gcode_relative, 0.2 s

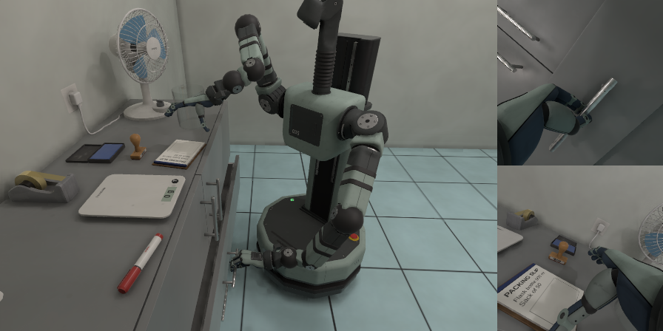R 509 -179 868, 50 3 -87, 49 -83 26, 81, tips 13 -31 89, 18 110 90, 3 111 91, -11 111 87. L 497 27 377, 48 -47 -74, -53 52 -67, 0, tips 13 -34 103, 17 -46 106, 6 -45 106, -11 -50 102. Camera 921 584 1236, -56 -64 -53, -75 67 -1

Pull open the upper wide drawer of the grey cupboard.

T1 G91 G1 X2.1 Y1.0 Z-8.6 A-0.7 B5.2 C-0.1 S80.6
T2 G91 G1 X-27.5 Y28.2 Z0.5 A0.8 B0.6 C0.0 S0.0
